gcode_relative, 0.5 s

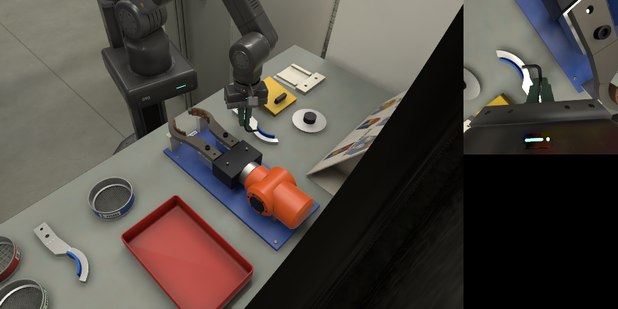R 477 123 50, 0 0 -100, -31 -95 0, 6. Base. Camera 1059 -277 723, -55 34 -76, 51 86 2

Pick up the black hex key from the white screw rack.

G91 G1 X7.0 Y-5.3 Z47.7 A0.0 B-0.1 C-5.2 S4.2
